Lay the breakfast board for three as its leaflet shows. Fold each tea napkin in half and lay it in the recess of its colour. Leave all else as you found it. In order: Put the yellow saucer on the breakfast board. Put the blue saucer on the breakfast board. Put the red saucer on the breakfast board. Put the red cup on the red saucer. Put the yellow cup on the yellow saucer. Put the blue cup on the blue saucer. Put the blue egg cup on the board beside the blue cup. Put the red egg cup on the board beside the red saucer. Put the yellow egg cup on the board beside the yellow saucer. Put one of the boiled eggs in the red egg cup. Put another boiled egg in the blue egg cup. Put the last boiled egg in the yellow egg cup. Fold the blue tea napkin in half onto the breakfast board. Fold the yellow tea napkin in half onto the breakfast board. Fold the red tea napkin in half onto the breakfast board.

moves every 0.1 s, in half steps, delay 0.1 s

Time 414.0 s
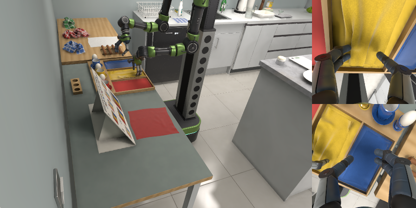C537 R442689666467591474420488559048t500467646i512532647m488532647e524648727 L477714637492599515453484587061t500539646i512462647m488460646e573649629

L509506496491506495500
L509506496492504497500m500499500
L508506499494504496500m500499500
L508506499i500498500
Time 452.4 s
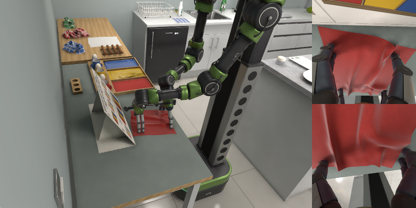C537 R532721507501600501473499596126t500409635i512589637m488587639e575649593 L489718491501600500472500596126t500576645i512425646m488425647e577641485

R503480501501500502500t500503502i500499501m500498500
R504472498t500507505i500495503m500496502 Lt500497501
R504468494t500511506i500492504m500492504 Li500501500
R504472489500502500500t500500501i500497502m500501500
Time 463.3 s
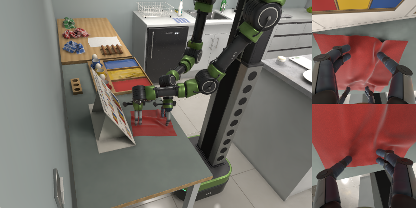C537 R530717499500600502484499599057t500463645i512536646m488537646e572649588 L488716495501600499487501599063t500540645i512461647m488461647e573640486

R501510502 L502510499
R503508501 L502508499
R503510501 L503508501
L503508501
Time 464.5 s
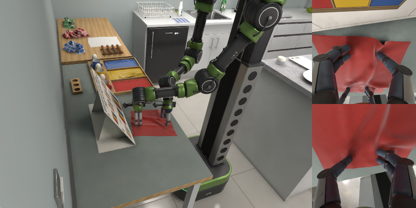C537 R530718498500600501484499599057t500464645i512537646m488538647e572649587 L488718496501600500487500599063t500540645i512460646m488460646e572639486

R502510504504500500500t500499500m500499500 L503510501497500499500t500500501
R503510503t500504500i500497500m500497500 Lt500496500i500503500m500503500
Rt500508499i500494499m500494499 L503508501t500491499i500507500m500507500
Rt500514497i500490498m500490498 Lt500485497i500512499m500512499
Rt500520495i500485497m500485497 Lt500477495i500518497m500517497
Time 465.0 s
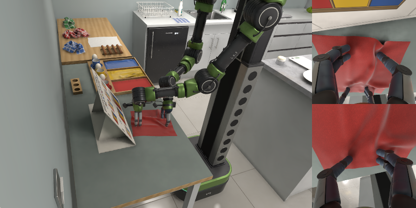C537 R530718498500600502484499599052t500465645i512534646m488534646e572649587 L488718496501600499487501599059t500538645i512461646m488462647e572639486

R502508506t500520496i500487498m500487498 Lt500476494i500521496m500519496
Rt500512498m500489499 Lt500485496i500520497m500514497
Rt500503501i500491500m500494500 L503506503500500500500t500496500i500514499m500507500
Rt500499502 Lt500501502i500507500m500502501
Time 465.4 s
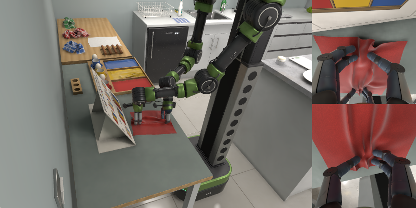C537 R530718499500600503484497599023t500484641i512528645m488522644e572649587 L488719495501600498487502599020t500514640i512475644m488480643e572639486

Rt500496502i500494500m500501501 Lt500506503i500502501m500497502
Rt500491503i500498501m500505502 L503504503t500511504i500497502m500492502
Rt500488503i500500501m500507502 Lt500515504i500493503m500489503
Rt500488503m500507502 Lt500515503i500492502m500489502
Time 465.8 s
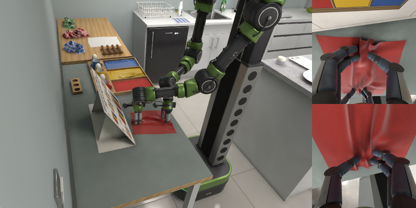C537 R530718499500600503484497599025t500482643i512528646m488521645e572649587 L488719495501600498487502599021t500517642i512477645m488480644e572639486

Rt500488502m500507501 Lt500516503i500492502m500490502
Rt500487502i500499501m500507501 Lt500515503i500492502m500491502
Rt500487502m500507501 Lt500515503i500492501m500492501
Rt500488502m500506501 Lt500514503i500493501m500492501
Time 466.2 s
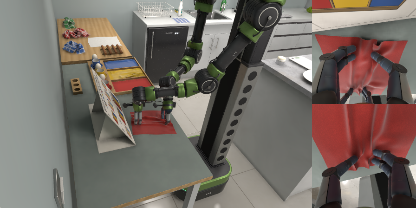C537 R530718499500600503484497599036t500474644i512529646m488527646e572649587 L488718496501600498487502599037t500526644i512472646m488472646e572639486

Rt500489502 Lt500514503i500494501
R503510501502500499500i500498500 Lt500514503
Lt500515502m500498500
Rt500499501i500497500m500498500 Li500498500m500499500
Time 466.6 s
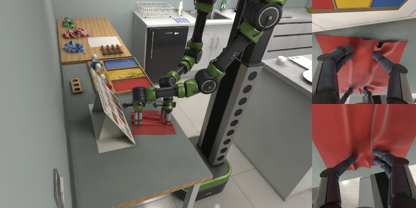C537 R530718498500600503484497599041t500472645i512529647m488530647e572649587 L488718495500600499487501599046t500529645i512467647m488465647e572639486

R503508501t500504500i500495499m500495499 Lt500515502i500499500m500503500
R503506501t500505500i500494499m500494499 L503506503m500504499
R503500501t500504499 L503500503t500504501i500501500m500502500
R502492504t500501500i500499500m500499500 L504492505t500495499i500505499m500503499
R502484504500500500500t500496500i500504500m500504500 L503484507
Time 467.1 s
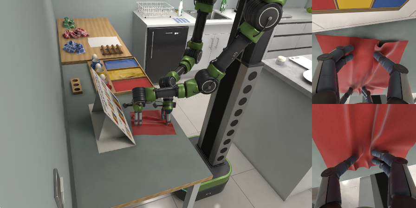C537 R530718498500600503484497599033t500474644i512525646m488525646e572649587 L488718495501600499487501599047t500531646i512467647m488468647e573640486

R502474504t500494501i500505500m500505500 L502474506t500497499i500503499
R504472500498498501500t500492501i500508500m500507500 L503468503t500507500i500495500m500496500
R508472494t500489501i500511501m500511501 L506470499t500515501i500488501m500490501
R510476487500496500500t500494500i500507500m500507500 L506474499500498500500t500508501i500494501m500495501
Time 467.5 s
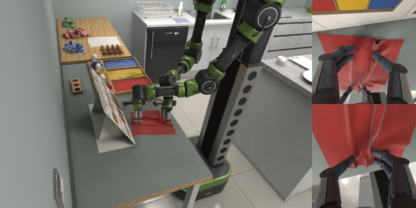C537 R530714499500600502484498599046t500468645i512531646m488531646e572649588 L488714496501600498487502599045t500531645i512469646m488468646e574640487

R511478484500496500500t500488500i500512500m500512500 L506478498t500512500i500489500m500490500
R509480485497494499500t500495500i500505500m500505500 L504482498502498499500t500505500i500495500m500496500
R506484489t500488500i500511500m500511500 L502486499t500512500i500488500m500488500
R505488491t500492500i500508500m500508500 L503490501t500511500i500489500m500489500
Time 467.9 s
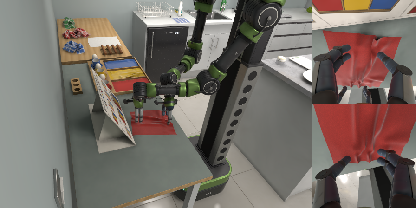C537 R532711496500600502481498598066t500458645i512541647m488541646e572649587 L488710495501600499486501599067t500543646i512458647m488459647e575641486

hold
R504496498
hold
hold
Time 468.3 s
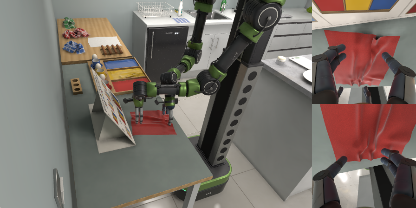C537 R532710495501600501480499598081t500450646i512548647m488548646e572649586 L488710496501600499486501599086t500553646i512449647m488449647e576641486

hold
R501502502t500498500i500502500m500502500 L500502500500498500500t500501500i500498500m500498500
R500506504t500496500i500504500m500504500 L500504500t500504500i500495500m500495500
R500512504500498500500t500494500i500506500m500506500 L502512499
R499518507t500496500i500504500m500504500 L503518501t500504500i500496500m500496500
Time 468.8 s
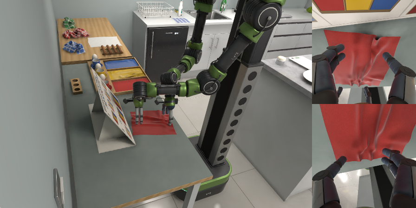C537 R532710495501600501480499598086t500448646i512551647m488551647e572649586 L488710495502600499485501599092t500555646i512446647m488446647e575641486

R501522506500496500500t500496500i500505500m500505500 L503522501
R501524506t500497500i500503500 L503522501
R500522504 L501520502
R499520503 L501520502
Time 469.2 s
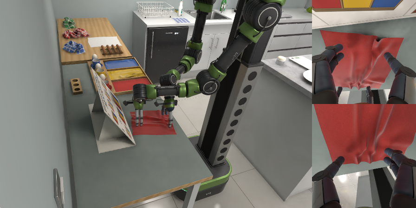C537 R532714496501600501478499598096t500443646i512556647m488556647e572649587 L488714495502600499485501599097t500558646i512443647m488443647e575640486

R498518501 L501518502
R500516500 L503516501
R500514500 L502514499
R503512501 L502512499
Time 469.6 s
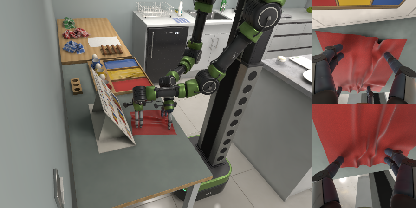C537 R531717496501600501478499598096t500443646i512556647m488556647e571649586 L488717496501600499485501599097t500558646i512443647m488443647e574640486

R503512501 L502510499
R503510501 L501508502
L501508502
R501510502
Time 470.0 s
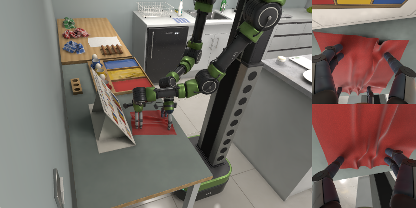C537 R531718496500600501479499598097t500443646i512557647m488557646e571649586 L488718496501600499485501599097t500557646i512443647m488443647e573640486

hold
R502510504502500499500 L502508499i500501500
Lt500502500
Rt500498500m500499500
L502508499498498501500
Li500501500
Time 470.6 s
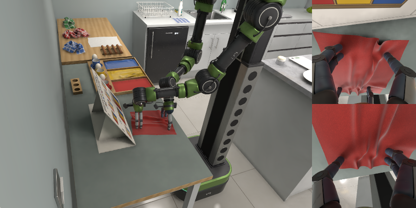C537 R531718496500600501479499598097t500443646i512557646m488557646e571649586 L488718495501600500485501599097t500557646i512443646m488443647e573640486

hold
Lt500502500
Rm500499501
R501510502503500501500t500498500
R503512501t500496500i500501501m500501501 L501510502t500504499i500499500m500498499
Ri500501500 L501510502497500499500
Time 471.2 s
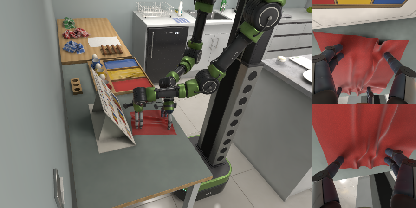C537 R531718496500600501479499598097t500443646i512557647m488557647e571649586 L488718495501600499485501599097t500558646i512443646m488443647e573640486

R502512499502502499500t500494499i500503500m500503500 L502510504t500506499i500497500m500496499
Rt500493499i500503500 Lt500507499m500497500
Rt500491499i500505500m500504500 L502510506497502499500t500509500i500495501m500497501
R501512502503502501500t500491499m500504500 Lt500509500
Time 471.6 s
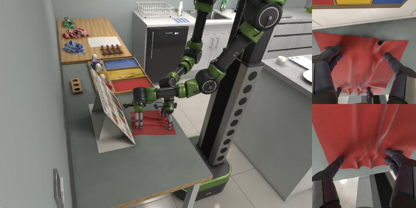C537 R531718496500600501479499598100t500441645i512559647m488559647e571649585 L488718496501600499485501599101t500559645i512442646m488440646e573640486

Rt500490499i500506500m500505500 Lt500510499i500493500m500498500
R502512504502502499500t500492499i500506499m500505499 L504510505499502498500i500498500m500499500
R501512502502504499500t500491499i500506499m500506499 L505510507t500511498i500498499m500498500
Rt500494499i500506499m500506499
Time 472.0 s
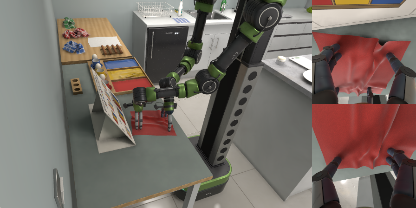C537 R531718495500600502480498598111t500434645i512563647m488562647e571649585 L488718496501600499486501599111t500565645i512436647m488438646e573640486

R503510501t500493499i500503500m500507500 L504508505499502498500t500508499i500497500m500497500
R503510501 L504508505497504499500t500506499
R504510498503502501500t500494499m500506499 Lt500506499i500496500m500496500
R504510500503502501500m500505499 Lm500496500
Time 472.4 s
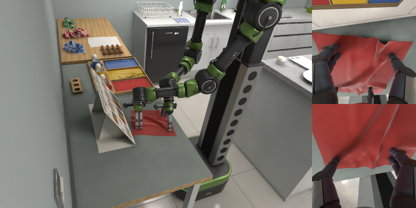C537 R531718495501600501481499598119t500430645i512567646m488567647e571649585 L488718496501600499487501599119t500571645i512434646m488436647e573639486

Rt500495499i500501500m500505499 L506508504499502498500t500505499m500497500
R503510501502504499500 L507508506
R502510499t500494499i500502501m500503500 L507508506497504499500t500506498i500498500m500498500
Rm500501500 L507508506
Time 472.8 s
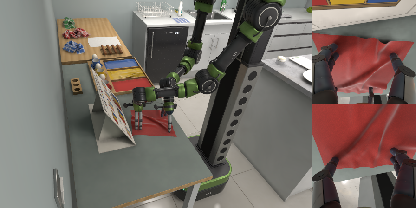C537 R531718495500600501482500598125t500428645i512568646m488573646e571649585 L488718497501600500488500599125t500573645i512431646m488431646e573639486

Rt500495499i500503500m500501500 L507508506t500505498i500497500m500497500
R503510503503502501500i500503500m500499501 Lt500504499m500497500
Rt500495499i500505500 L506508504499502498500t500504499i500497500m500496500
R504510500502504499500t500496499i500505499m500498501 L506508504t500503500i500497501m500496500
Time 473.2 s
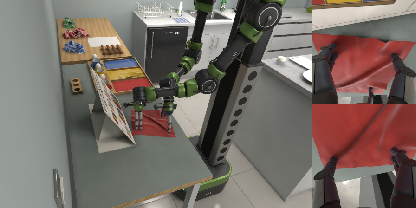C537 R531718494500600501483499599126t500425645i512570647m488574646e571649585 L488718497500600499489501599126t500576644i512428646m488429647e573639487

Rt500496498i500507498m500500501 L504508505499504498500t500504500i500497501m500496500
Rt500497499i500507498 L504508505i500497500m500496499
Rt500497499i500506498 Lt500503499i500499500m500498500
R503510501502502499500 L506510504497502499500m500501500
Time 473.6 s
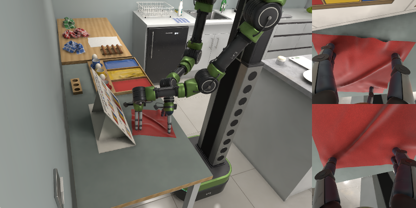C537 R531718494500600501484499599126t500424645i512575646m488574647e571649585 L488718497501600500491500600126t500577645i512424647m488424646e573639487

Rt500498499i500501500m500500499 Lt500501499m500502501
Ri500497501 Li500501500m500503501
Rt500499499i500496501 Lt500501499i500502500
Ri500496501 L505508502t500500499m500503500
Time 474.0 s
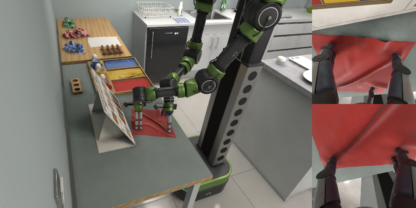C537 R531718494501600500485500599126t500424645i512578646m488574646e571649585 L488718498500600500491500600126t500577645i512424646m488424646e573639487

Ri500496501m500499500 Li500503500m500504500
R503508503t500500499i500495502 Lt500499500i500503501m500504501
R503504503t500501500 L505504502i500504501
R503500503i500495502m500499501 L504498500t500497501i500504502m500503502
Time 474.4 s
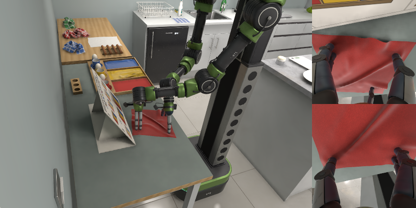C537 R531719494501600501485499599126t500423644i512576646m488574646e571649585 L488719498501600500491500600126t500577644i512424646m488425646e573639487

R503490501i500495502m500499501 L505488502i500505501m500504501
R503480503t500503501m500498501 L505478502t500496501i500504501m500503501
R503470503t500507502i500497501m500495501 L504468498t500493503i500505502m500504502
R504462505501498502500t500511504i500495502m500492502 L503460492500496500500t500488504i500507502m500507502
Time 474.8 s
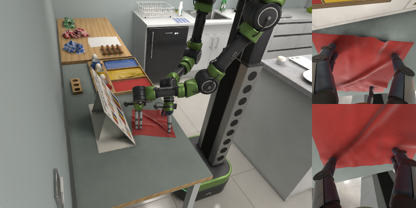C537 R531717494501600502485499599126t500425645i512571647m488573647e571649585 L489717498501600499491501600126t500574645i512429647m488429647e574640487

R504456514500492500500t500519505i500487503m500485503 L507456480500488500500t500497500i500502499m500502499
R502454525500484500500t500505499i500495499m500495499 L508452468500480500500t500495498i500506498m500508498
R497454534500476500500t500505497i500494497m500493498 L510452457500472500500t500494498i500508498m500507498
R494456537500470500500t500502497i500496497m500495498 L510456452500466500500t500491499i500510499m500510499
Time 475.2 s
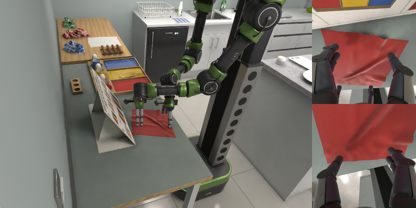C537 R532711496501600502482499598105t500440649i512562649m488561649e572649587 L489710495501600499486501599116t500567646i512434647m488435647e576641486

R492462538500464500500t500508499i500492499m500491499 L513464449500460500500t500489500i500512500m500511500
R491470534500458500500t500511500i500489500m500489500 L514472452500454500500t500489500i500513500m500512500
R489478531500454500500t500511500i500488500m500489500 L518480455498452501500t500489500i500511500m500511500
R487484525500452500500t500503500i500498500m500498500 L519484459497452499500t500489500i500505500
